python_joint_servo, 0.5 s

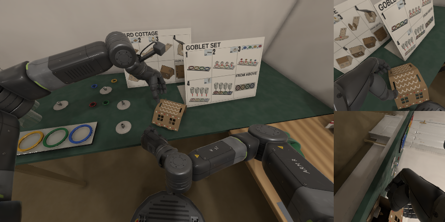R joints 72 17 -95 132 -2 -85 5, 405 65 34, 86 -11 -50, 10 99 -5, 0, tips 21 44 80, 18 48 125, 6 43 74, -10 40 66, -22 39 59. L joints 105 37 -84 101 87 -69 62, 523 52 143, -29 -31 -91, -95 21 23, 63, tips 15 -8 124, 21 -86 125, 4 -86 125, -13 -87 122, -28 -89 109. Torso joints 176. Base. Head 3 40. Camera 164 6 472, 64 4 -77, 5 -100 -1
right.servo_j([1.260, 0.292, -1.656, 2.308, -0.032, -1.482, 0.086])
right.gripper.move(0.000)
right.move_thumb(0.021, 0.044, 0.080)
right.move_index(0.018, 0.048, 0.125)
right.move_middle(0.006, 0.043, 0.074)
right.move_ring(-0.010, 0.040, 0.066)
right.move_little(-0.022, 0.039, 0.059)
left.servo_j([1.841, 0.653, -1.469, 1.756, 1.521, -1.209, 1.079])
left.gripper.move(0.063)
left.move_thumb(0.015, -0.008, 0.124)
left.move_index(0.021, -0.086, 0.125)
left.move_middle(0.004, -0.086, 0.125)
left.move_ring(-0.013, -0.087, 0.122)
left.move_little(-0.028, -0.089, 0.109)
torso.move(0.176)
base.move(0.000, 0.000, 0.000)
head.move(0.053, 0.699)

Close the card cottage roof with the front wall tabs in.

right.move_index(0.017, 0.048, 0.124)
right.move_middle(0.006, 0.044, 0.074)
right.move_little(-0.022, 0.039, 0.060)
left.servo_j([1.925, 0.476, -1.550, 1.796, 1.340, -1.316, 1.121])
left.move_thumb(0.015, -0.009, 0.124)
left.move_middle(0.004, -0.087, 0.125)
left.move_little(-0.027, -0.089, 0.109)
